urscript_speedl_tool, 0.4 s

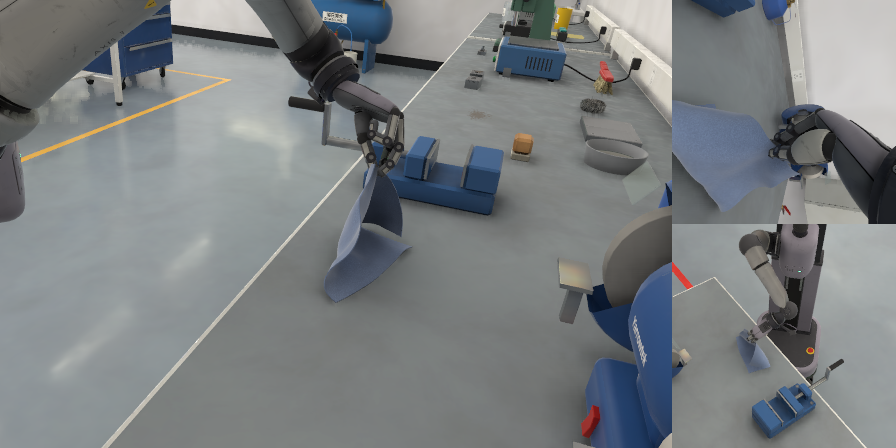R 78 259 689, 8 86 -50, 98 -17 -13, 0, tips 12 34 106, 21 41 105, 5 44 107, -8 36 47. Camera 1197, 4 45 89, 100 -8 0

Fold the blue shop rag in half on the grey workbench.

speedl(in_tool([0.000, 0.000, 0.000, 0.00, 0.00, 0.00]), a=5)
rq_move(255)
set_thumb([0.000, 0.000, 0.000])
set_index([0.000, 0.000, 0.000])
set_middle([0.000, 0.000, 0.000])
set_ring([0.000, 0.000, 0.000])
